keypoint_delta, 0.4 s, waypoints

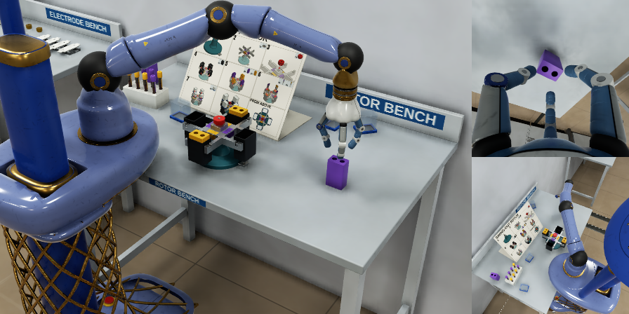R 268 823 1358, 1 100 1, 81 0 -59, 53, tips 0 -34 146, 30 17 147, -30 18 146. Base. Camera 943, 0 53 85, 100 1 0

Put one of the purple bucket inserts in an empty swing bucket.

R496541499496501504504501498t500500500i500500500m499501500 B500500500
